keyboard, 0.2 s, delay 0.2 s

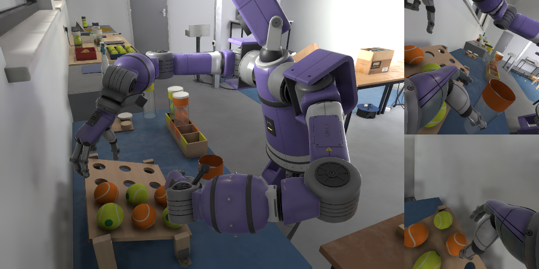R -263 406 610, 0 100 0, -62 0 -79, 78, tips 15 0 124, 24 93 125, 7 93 125, -10 40 66. L -19 495 647, 50 56 66, 80 0 -60, 94, tips 15 7 124, 23 -101 126, 6 -101 125, -10 -40 66. Base. Camera 668, 0 46 89, 100 0 0

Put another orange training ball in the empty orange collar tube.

R> x1 L> x1
